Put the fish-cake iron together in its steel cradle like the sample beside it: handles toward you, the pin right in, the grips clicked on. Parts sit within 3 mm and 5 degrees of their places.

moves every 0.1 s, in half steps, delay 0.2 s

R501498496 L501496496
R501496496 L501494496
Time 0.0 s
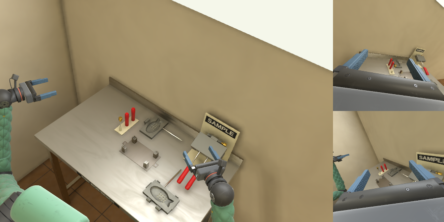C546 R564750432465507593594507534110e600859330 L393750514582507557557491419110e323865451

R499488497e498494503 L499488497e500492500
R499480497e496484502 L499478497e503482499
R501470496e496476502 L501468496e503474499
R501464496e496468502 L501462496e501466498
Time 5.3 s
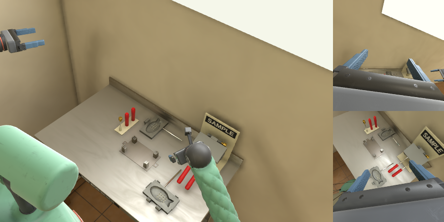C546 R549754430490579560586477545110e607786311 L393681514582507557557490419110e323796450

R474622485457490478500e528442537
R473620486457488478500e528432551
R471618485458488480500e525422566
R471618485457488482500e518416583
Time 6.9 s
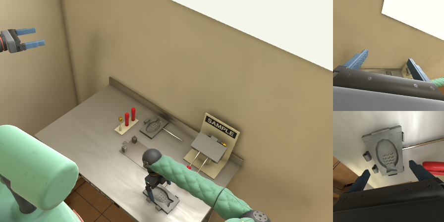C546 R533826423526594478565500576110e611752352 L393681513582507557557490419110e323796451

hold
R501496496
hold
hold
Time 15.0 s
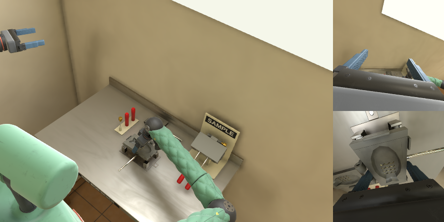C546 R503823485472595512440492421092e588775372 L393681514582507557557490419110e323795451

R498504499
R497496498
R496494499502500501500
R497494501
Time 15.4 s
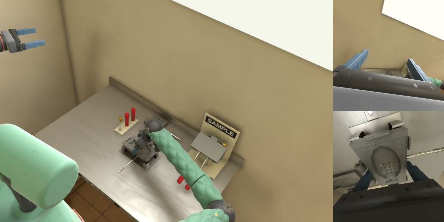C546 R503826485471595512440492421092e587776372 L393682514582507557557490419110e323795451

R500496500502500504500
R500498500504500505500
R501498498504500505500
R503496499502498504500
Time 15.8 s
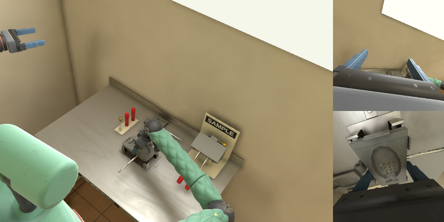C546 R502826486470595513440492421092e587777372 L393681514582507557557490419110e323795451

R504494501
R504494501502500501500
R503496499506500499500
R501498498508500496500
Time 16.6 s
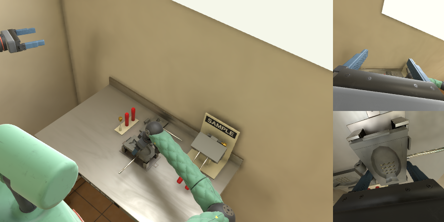C546 R503828486470594518440496420092e588777370 L393681514582507557557490419110e323795451

R501500496505500496500
hold
R498496496
hold
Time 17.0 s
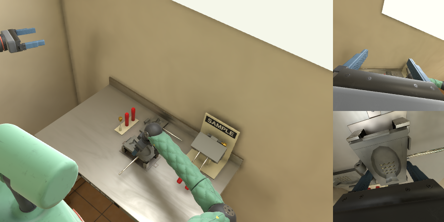C546 R503828486472594521440500420092e589777369 L393682514582507557557490419110e323795451

hold
hold
R501500498500500500518
hold
hold
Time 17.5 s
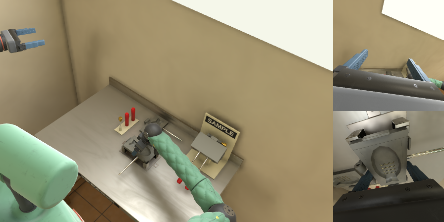C546 R503828486472594521440500420092e589777369 L393682514582507557557490419110e323795451

R499498497
hold
hold
hold
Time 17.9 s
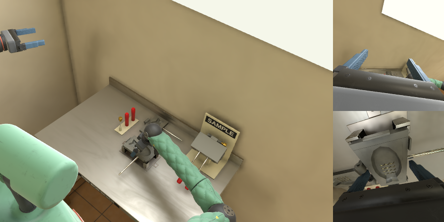C546 R503829486472594521440500420110e588778369 L393682514582507557557490419110e323795450

R503486495 L514508497498500503500
R505474493 L534522500494498508500
R506456492 L563544505489498512500
R510444490 L583564507486498517500
R529444476 L595578507482498522500
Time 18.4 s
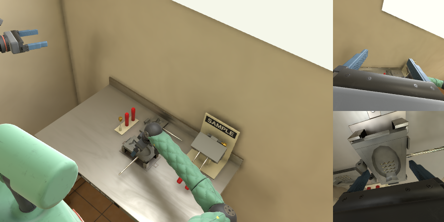C546 R503826486472594521440500420110e589777369 L397684514581511557558490419110e322795450

R551456462 L599582508481496524500
R576476443e548482441 L598586507481496521500
R589488435e551486426 L598590507481496521500
R572496445e538492439 L590588507484496520500
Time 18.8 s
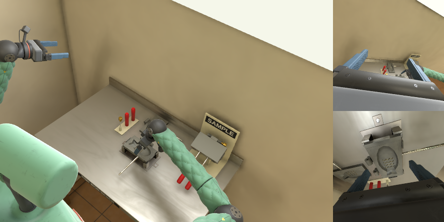C546 R509816481472594521440500420110e595772364 L416700517577529556561489422110e318790451

R548498463500500500500 L589594508484496520500
R520498482 L585598508484496520500e523480538
L584600509482496519500e538488541
L585600508482498519500e552498544
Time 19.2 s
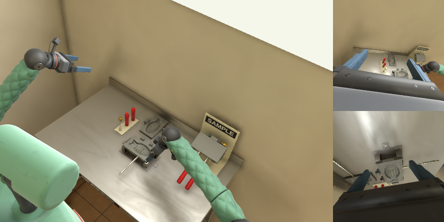C546 R524815470472594521440500420110e604770350 L436720519570547554565488425110e316784455

L586596506484498520500e565508543
L585594503485496519500e579522540
L587594504485496519500e590530536
L584596505485496519500e593534531
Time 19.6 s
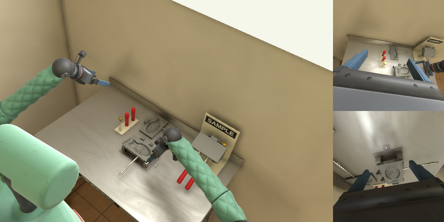C546 R525815470472594521440500420110e605770350 L454743522561563548569489428110e325783463

L581594505485496519500e597534526
L580596504485496519500
L580596504486496520500
L577598505487496518500
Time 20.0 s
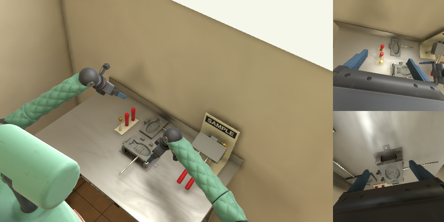C546 R525815470472594521440500420110e605769350 L473764523549576542572490432110e344789470

L575598504486494517500
L574602503486494517500e595534503
L573604504487496518500e596532498
L570604505489496516500
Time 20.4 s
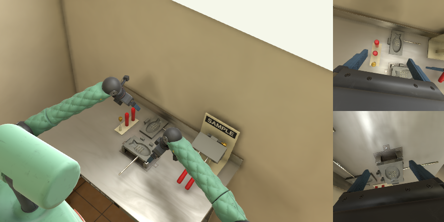C546 R525815470472594521440500420110e605769350 L489786525537586534576493435110e362795472

L568600504490496515500
L567600502490496515500
L561590503490496515500
L545568502492496511500
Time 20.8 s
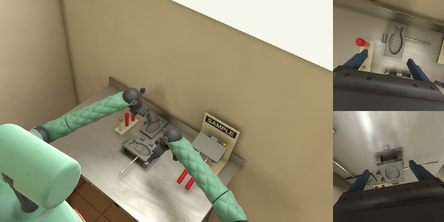C546 R525815470472594521440500420110e605769350 L505810527524593527578497438110e380801472

L529540501495498507500e552510495
L513516499
hold
R499496497 L499496497
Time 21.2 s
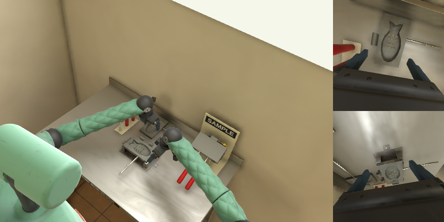C546 R525815470472594521440500420110e605769350 L515825528516597521580500440110e392803471

L499498497
hold
hold
L499494497
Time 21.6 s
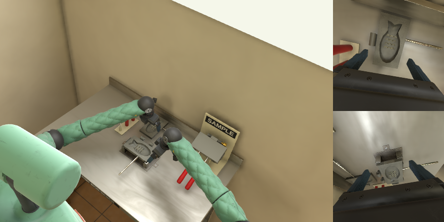C546 R525815470472594521440500420110e605769350 L516826528516597521580500440110e393804470

R498498499
hold
R499498497
hold
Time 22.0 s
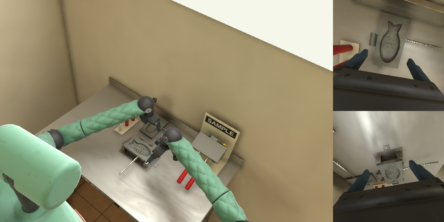C546 R525815470472594521440500420110e605770350 L516826528516597521580500440110e393804470

hold
L499508497
L499522497
L501534498
L503536499500500500500
L504534501
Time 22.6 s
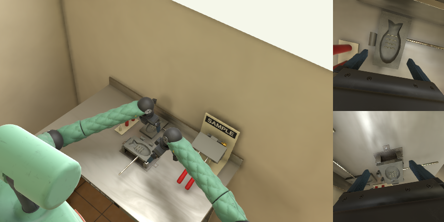C546 R525815470472594521440500420110e605770350 L516829527515597521580500440110e393804470

L503528502
L503520502
L502510501
L500504500
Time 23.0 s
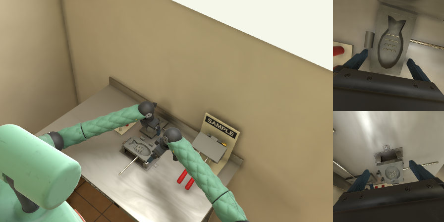C546 R525815470472594521440500420110e605770350 L517837528515597521580500440110e393806468

hold
hold
L499496497500500500460
L499496497500500500460
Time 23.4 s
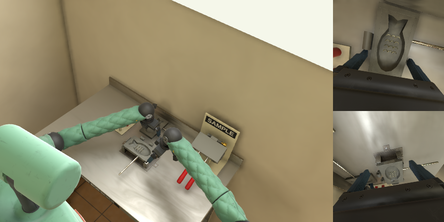C546 R525815470472594521440500420110e605770350 L517839529515597521580500440110e393806468

L499496497500500500460
L499496497500500500460
L499496497500500500490
L499496497500500500490
L499496497500500500490
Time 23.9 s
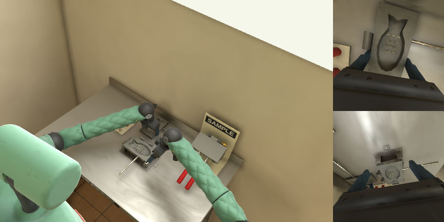C546 R525815470472594521440500420110e605770350 L517838529515597521580500440092e393806468

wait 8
L499486497
R498496499 L499476497
R492488504505494503500 L498454499499498497500
R483478510510486507500 L494436498499496494500e508492506
R471464521518476513500 L485418494497494486500e494496501
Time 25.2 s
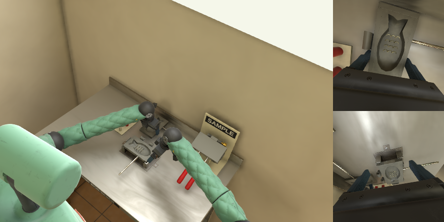C546 R525815470472594521441500420110e605770350 L517836528515597520580500440092e393806469

R457450534526468518500 L474408489493492478500
R450442541532462520500 L459402486490486469500
R446440543537460521500 L447398485487482462500
R446438543538460522500 L441400483484482457500e446524472
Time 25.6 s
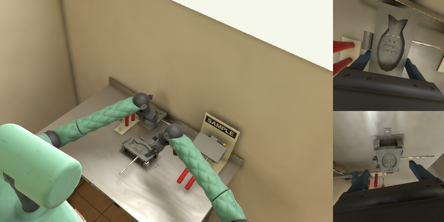C546 R517807476457586528457508410110e603771351 L513819527526595517582488445092e389805469

R449436542541462521500 L441402483480482455500e452530464
R450436543542464520500 L438406481478482455500e454532458
R450436541545468519500 L438412481475482456500
R450434541548470519500 L433416480471482453500
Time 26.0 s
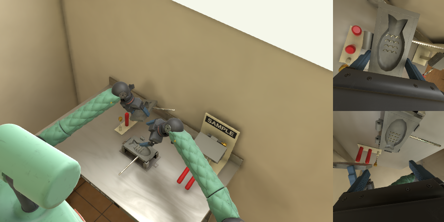C546 R506794486437569535482530406110e599776355 L500799524552585510580455460092e376810463

R450434541548472519500 L433418480470484452500
R451434542551476518500 L433422480469488454500e486542446
R450434541552478519500 L430422478466490454500e497542444
R451436539552480517500 L430426478463492455500e505542447
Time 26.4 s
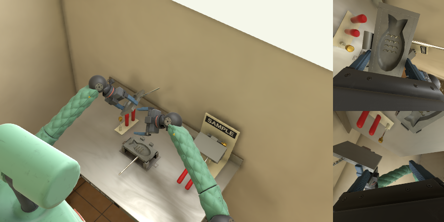C546 R495781496421547539496559419110e590783361 L486782521577564501563425482092e366817453

R451438539550484515500 L432432479464494458500e511538449
R446448536546488515500 L429440480461496458500e517538448
R443458533537490513500 L429448480461500458500e520538446
R439472531525494510500 L432458479462502459500e524536448
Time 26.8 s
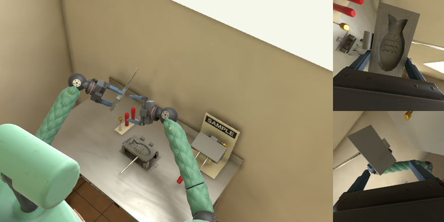C546 R485768505411522540497584446110e576794369 L470768517593536492537407508092e364826440

R436482529515496506500 L437466483465502463500e526532452
R436494526509498501500 L453476487473502472500
R440500524 L472484491485502483500
R453502516 L487490494492502490500
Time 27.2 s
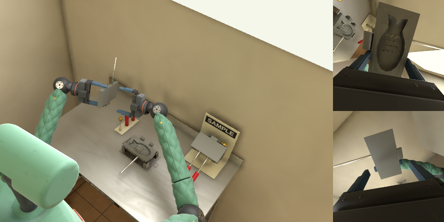C546 R471763512408510538494592461110e562799377 L456761513599507485512407534092e367833428

R468498507 L498494496498500496500
R488498504
R498496499
R501496496
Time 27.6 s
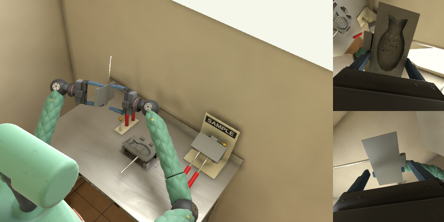C546 R462764516408510538494592461110e556799383 L453760513599501485507408539092e369835425

hold
L499494497502500497500
hold
hold
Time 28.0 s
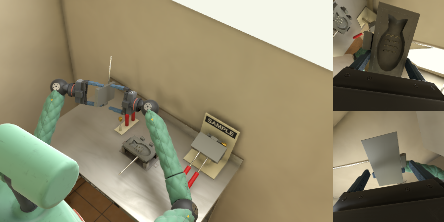C546 R462764516408510538494592461110e555798383 L453760513599501485507408539092e368835425

R501494496 L501494496
hold
R501496496
hold
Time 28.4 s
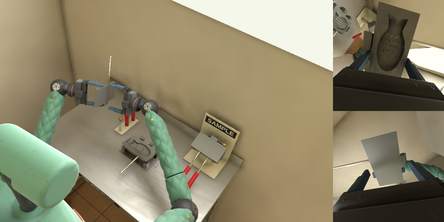C546 R462764516408510538494592461110e555798383 L453760513599500485506408539092e369835425

hold
R498496496
R494498498
R490498500501500503500
R489498502
R490498500
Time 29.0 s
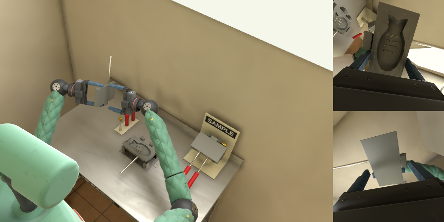C546 R461764516408510538494592461110e555798383 L453760513599500485506408539092e369835425

R490498500500502500500
R492498502
R493496500
R494496498
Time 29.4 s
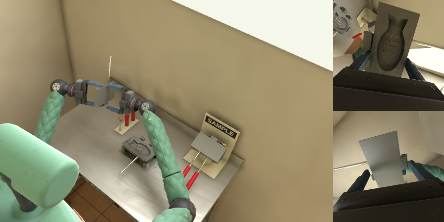C546 R459764518408509538493592461110e553799384 L453760513599500485506408539092e369835425

R494496498
R493496500
R493496500
R494498498
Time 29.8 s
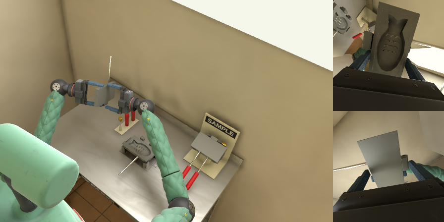C546 R457765518408509539493592461110e552799385 L453760513599500485506408539092e369835425

R494498498
R494496498
hold
hold
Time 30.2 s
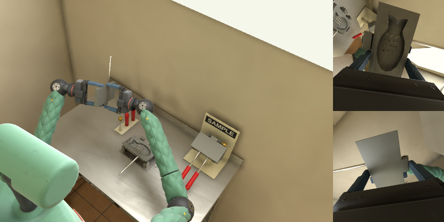C546 R456765519408509539493592461110e552799386 L453760513599500485506408539092e369835425

hold
R502496497500500500460
R502496497500500500460
R501496496500500500460
R501496496500500500490
R501496496500500500490
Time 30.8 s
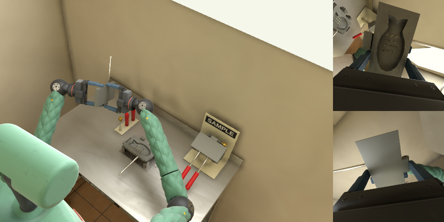C546 R456765519408509539493592461107e551799386 L453760513599500485506408539092e369835425

R501496496500500500490
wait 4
L499496497500500500518
hold
hold
R499492497
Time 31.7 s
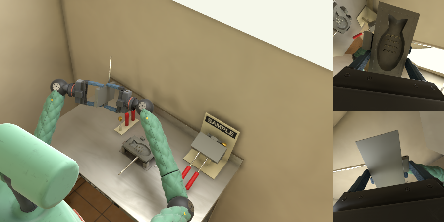C546 R456765519408509539493592461107e551799386 L453760513599501484507408539104e369835425

hold
hold
L501496496
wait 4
L501496496
L503496495
hold
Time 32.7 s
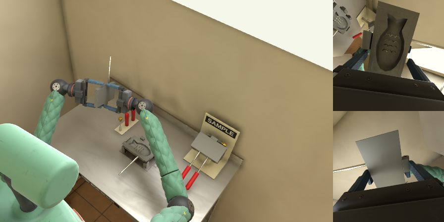C546 R455765519408510539493592461107e552798386 L453760513599500484506408539110e369835425

hold
hold
R503494495 L490496498
R507494493 L478496500
R514492490 L462496503
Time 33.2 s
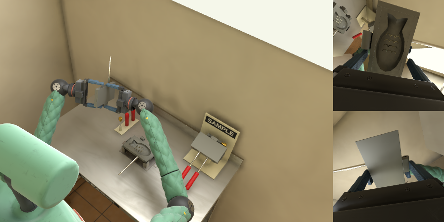C546 R455765519408509539493592461107e552798386 L454760513599500484506408539110e369835425

R518492488 L448496505e484494506
R522496486502498497500 L439496507e482494505
R526504484507496490500 L442496506
R530516477514494476500 L458498505
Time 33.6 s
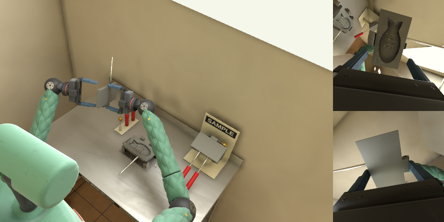C546 R458765517408510538493592461107e553799385 L444760514599500485506408539110e365835424

R533532470520490460500e537472496 L474498502
R537540467523486453500e543464498 L490496498
R536542466524484451500
R539542469524482451500
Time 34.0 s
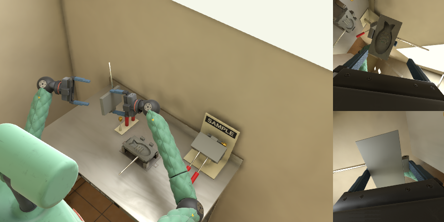C546 R465771513410526535517594472107e561795382 L436760515599500485506408539110e361834424

R540542467523480453500
R538542466520478453500
R538542466520476453500
R538538466518472454500
